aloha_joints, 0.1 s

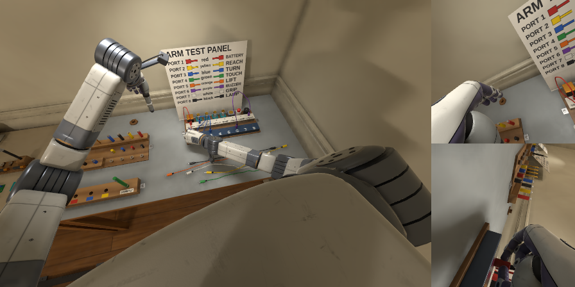R joints 17 24 -43 77 -27 -11 -10, 633 -156 47, 84 -28 -47, 34 94 3, 0, tips 15 36 106, 19 57 109, 7 45 63, -10 43 56, -22 41 51. L joints 64 7 -53 88 25 -99 53, 625 -13 355, 0 0 -100, -100 0 0, 96, tips 15 12 123, 21 -106 124, 4 -106 125, -13 -107 122, -28 -104 102. Torso joints 843. Base. Camera 112 -32 741, 48 -25 -84, -46 -89 0
[1.112, 0.120, -0.918, 1.536, 0.442, -1.729, 0.918, 1.00, 0.015, 0.012, 0.123, 0.021, -0.106, 0.124, 0.004, -0.106, 0.125, -0.013, -0.107, 0.122, -0.028, -0.104, 0.102, 0.296, 0.426, -0.749, 1.338, -0.475, -0.200, -0.178, 0.00, 0.015, 0.036, 0.106, 0.019, 0.057, 0.109, 0.007, 0.045, 0.063, -0.010, 0.043, 0.056, -0.022, 0.041, 0.051, 0.843, 0.000, 0.000, 0.000]

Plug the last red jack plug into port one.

[1.111, 0.123, -0.919, 1.549, 0.441, -1.736, 0.922, 1.00, 0.015, 0.012, 0.123, 0.021, -0.106, 0.124, 0.004, -0.106, 0.125, -0.013, -0.107, 0.122, -0.028, -0.104, 0.102, 0.253, 0.451, -0.748, 1.426, -0.477, -0.247, -0.183, 0.00, 0.016, 0.038, 0.105, 0.019, 0.054, 0.107, 0.007, 0.045, 0.063, -0.010, 0.043, 0.056, -0.021, 0.041, 0.051, 0.843, 0.000, 0.000, 0.000]
